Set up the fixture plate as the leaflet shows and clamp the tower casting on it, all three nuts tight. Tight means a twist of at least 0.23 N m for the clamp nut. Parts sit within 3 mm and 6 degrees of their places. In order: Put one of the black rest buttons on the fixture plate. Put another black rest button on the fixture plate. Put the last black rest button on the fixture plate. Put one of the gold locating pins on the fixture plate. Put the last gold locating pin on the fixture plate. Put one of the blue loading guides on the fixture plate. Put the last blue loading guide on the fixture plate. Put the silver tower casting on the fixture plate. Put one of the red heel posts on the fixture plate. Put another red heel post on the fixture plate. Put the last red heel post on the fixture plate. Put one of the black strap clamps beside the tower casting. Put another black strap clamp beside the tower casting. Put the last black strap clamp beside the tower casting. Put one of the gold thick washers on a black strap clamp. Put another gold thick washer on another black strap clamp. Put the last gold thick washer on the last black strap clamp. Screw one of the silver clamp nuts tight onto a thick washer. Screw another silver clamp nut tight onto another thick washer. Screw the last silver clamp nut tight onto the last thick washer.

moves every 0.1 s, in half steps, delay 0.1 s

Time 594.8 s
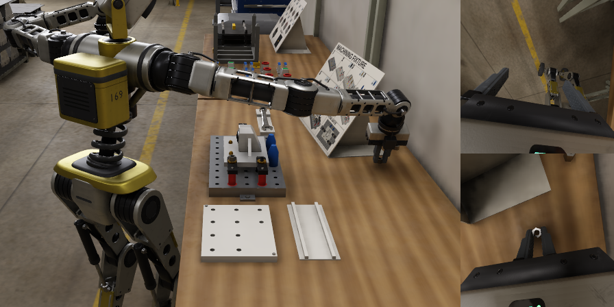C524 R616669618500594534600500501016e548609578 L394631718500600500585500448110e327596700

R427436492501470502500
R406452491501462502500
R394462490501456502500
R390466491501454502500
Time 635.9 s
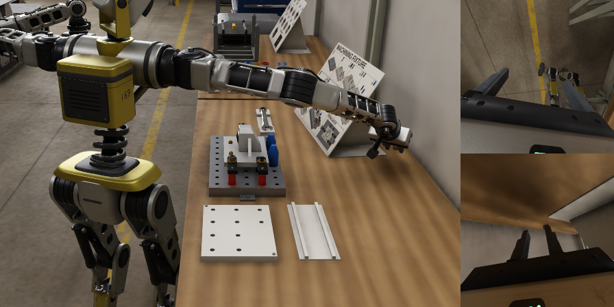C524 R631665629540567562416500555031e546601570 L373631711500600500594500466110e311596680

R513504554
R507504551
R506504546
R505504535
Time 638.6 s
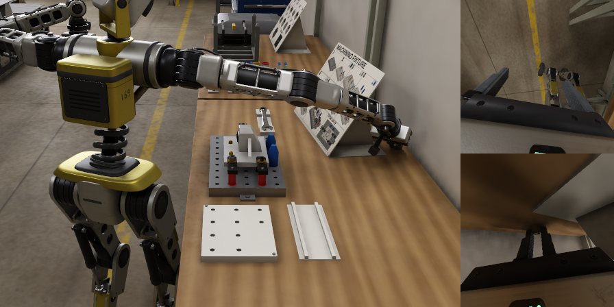C524 R638671650542567561417500556016e551609596 L373631711500600500594500466110e311596680

R496494495
R494486489
R487476477
R481472467
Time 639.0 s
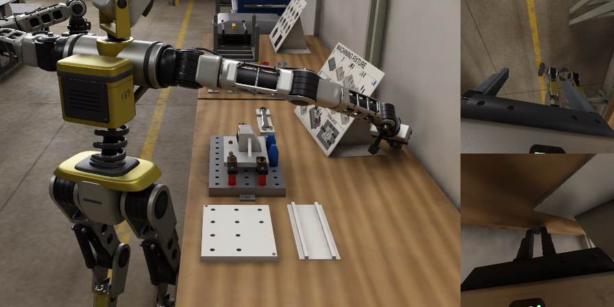C524 R638670648542567561417501556016e551607593 L373631711500600500594500466110e311596680

R480474447
R483480431
R479486422
R469486423501498502500
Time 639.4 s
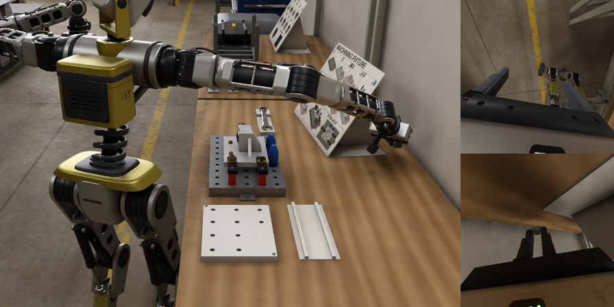C524 R634665636542567561418501557016e549600580 L373631711500600500594500466110e311596680

R448480432501496502500
R427476441500492500500e452472408
R413474452500492500500e438480404
R407476461501490502500e435490413
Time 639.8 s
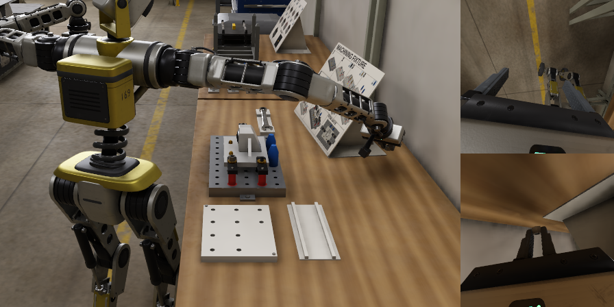C524 R621660622541567562416501554016e541594562 L373632711500600500594500466110e311596680

R403474475500482503500e438488429
R397470490498474501500
R395468510500464500500
R398466526500456500500
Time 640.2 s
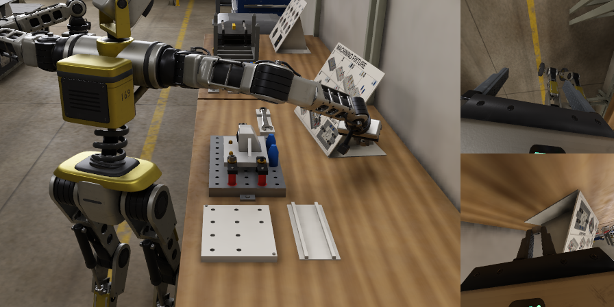C524 R600654617531567567409501541016e528590546 L373631711500600500594500466110e311596680

R405466538501450502500
R408468546501448502500
R412468547501448502500
R417470544500450500500
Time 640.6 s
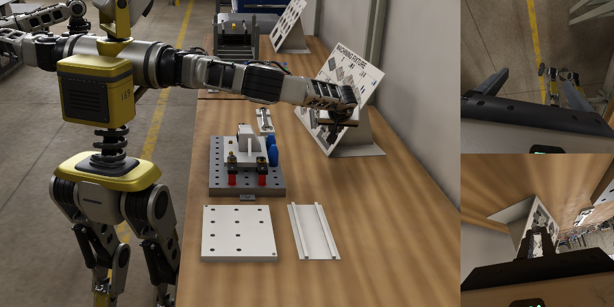C524 R579647625505567574400500507016e522589542 L373631711500600500594500466110e311596680

R437476533500462500500
R459484520500476500500
R480492511500488500500
hold
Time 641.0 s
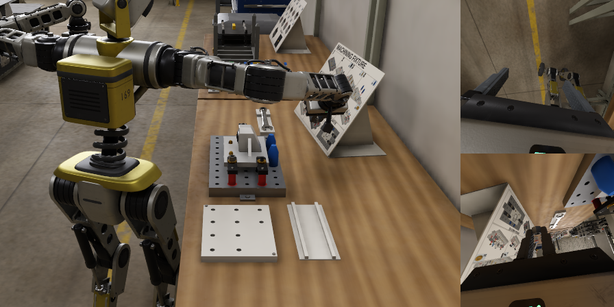C524 R568642631488567573401501483016e523589543 L373631711500600500594500466110e311596680

R500500500
hold
B499500499
B494500491
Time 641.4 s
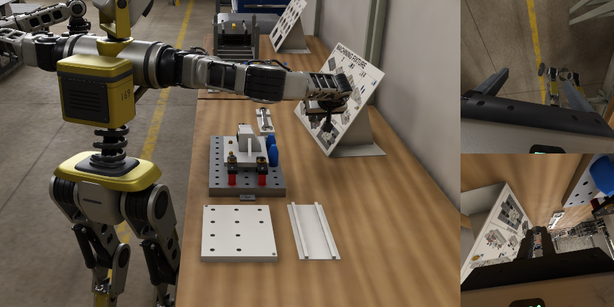C524 R567642632487567573402500482016e524589543 L373631711500600500594500466110e311596680

B485500478
R499500496 B474501462
L500498497 B464502448
R499498496 B456502437
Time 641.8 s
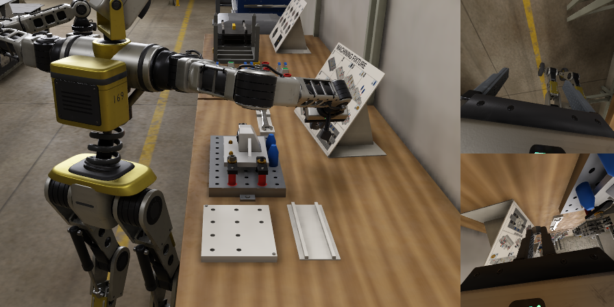C524 R566643612493567574400500490016e517589531 L379632708500600500591500459110e313596681

R500498497 L502500499 B452503431
R500500497 B451503429
L500500500 B452503430
B456503436
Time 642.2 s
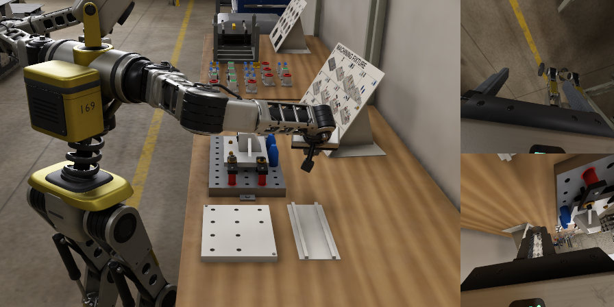C524 R555642564508567574401500511016e491589496 L391631695500600500581500441110e322596683

B463502446
B473501460
R501500504 L500502503 B483501475
B493501490
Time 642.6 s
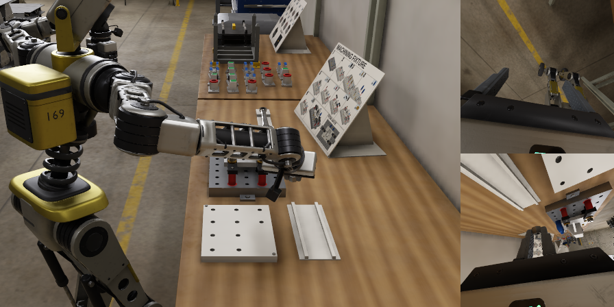C524 R541642531519567572403501525016e465589471 L398631685500600500571500430110e329596684

R502500506
L500500503
L500500500
hold
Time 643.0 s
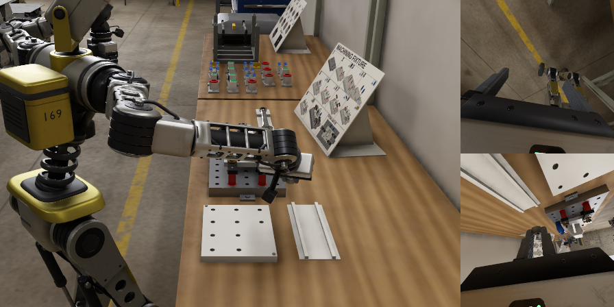C524 R540643531520567572403500526016e462589469 L398631685500600500570500429110e329596684

hold
hold
R496500514500494500500
R491498530500486500500
R485498558500474500500
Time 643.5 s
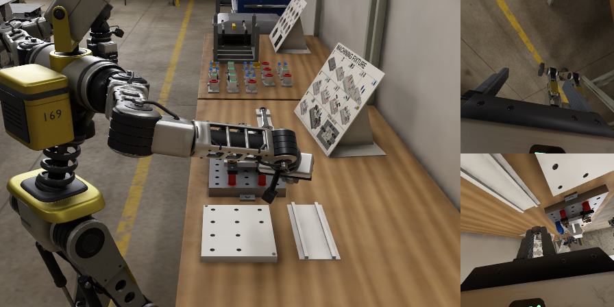C524 R540642531519567572403500525016e463589469 L398631685500600500570500429110e329596684

R479496579500464500500
R474496593500458500500
R474494595500456500500
R472494597500456500500
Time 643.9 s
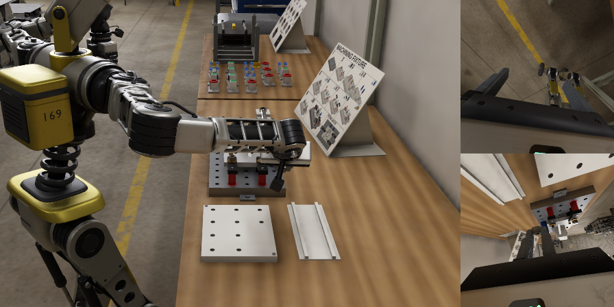C524 R535642547501567574400501500016e473591472 L398631685500600500570500429110e329596684

R471496595500456500500
R471496595500456500500
R474496593501458502500
R479500579500464500500
